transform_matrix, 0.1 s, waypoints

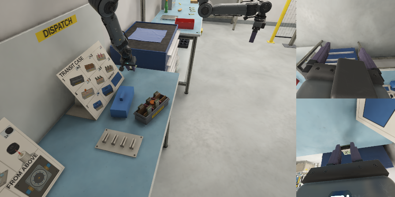R -204 -217 63, -14 47 -87, -96 -29 0, 30. L 461 363 211, 0 0 -100, 0 -100 0, 94. Base. Camera 461 -1116 708, -39 66 -64, 86 50 -1
right matrix: 0.258 -0.956 -0.143 -0.204 -0.834 -0.295 0.466 -0.217 -0.487 -0.001 -0.873 0.063; gripper: 0.030
left matrix: 1.000 0.000 -0.001 0.461 0.000 -1.000 0.000 0.363 -0.001 0.000 -1.000 0.211; gripper: 0.094
base: 0.000 0.000 0.000

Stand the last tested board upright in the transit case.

right matrix: 0.444 -0.886 -0.131 -0.145 -0.850 -0.463 0.252 -0.240 -0.284 -0.001 -0.959 0.103; gripper: 0.024
left matrix: 1.000 0.000 0.000 0.461 0.000 -1.000 0.000 0.363 0.000 0.000 -1.000 0.211
